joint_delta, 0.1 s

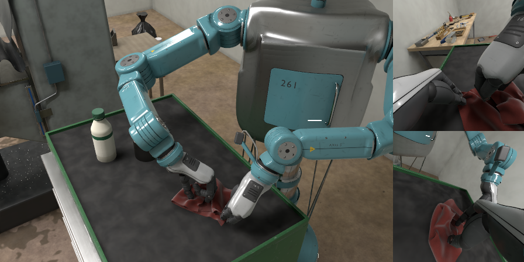R joints 65 54 -63 91 106 -70 -59, 471 -229 24, 0 4 -100, 7 100 4, 15, tips 15 26 125, 16 68 125, 6 44 74. L joints 77 -1 -84 73 52 -60 80, 503 -157 16, -22 -39 -89, -97 14 17, 0, tips 15 -42 126, 16 -54 126, 6 -45 63. Torso joints 361. Camera 1059 -100 687, -78 -18 -61, -23 97 0

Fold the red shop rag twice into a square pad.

R496497499493499502493499t500500500i500500500m500500500 L498499499496501501498500t501484495i502514495m500500500
